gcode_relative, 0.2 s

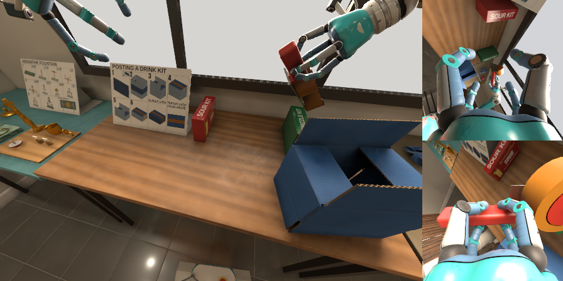R 556 -162 356, 19 68 -71, -25 -67 -70, 27, tips 0 -19 122, 20 0 123, 0 21 123, -21 0 122. L 472 231 428, 46 -54 -70, 76 65 0, 80, tips 0 46 123, 46 0 123, 0 -47 123, -47 0 123. Base. Head 6 44. Camera 158 8 468, 72 7 -69, 10 -99 0

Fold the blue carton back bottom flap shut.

T1 G91 G1 X3.6 Y-12.1 Z14.7 A5.6 B0.8 C-4.9 S12.5
